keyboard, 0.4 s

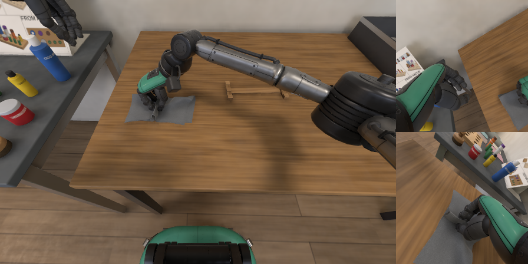R -129 374 341, -1 100 0, -100 -1 7, 0, tips 15 39 123, 20 53 125, 5 53 125, -13 49 122, -28 51 109. L -296 187 398, 17 98 6, -1 7 -100, 14, tips 15 -32 124, 21 -61 125, 4 -62 125, -12 -62 122, -28 -64 110. Base. Head 0 43. Camera 390, 0 83 55, 100 0 0

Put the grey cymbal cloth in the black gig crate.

R> d1 r2 thumb 0 2 0 index 0 -2 0 middle 0 -3 0 ring 0 -3 0 little 0 -1 0 L> x1
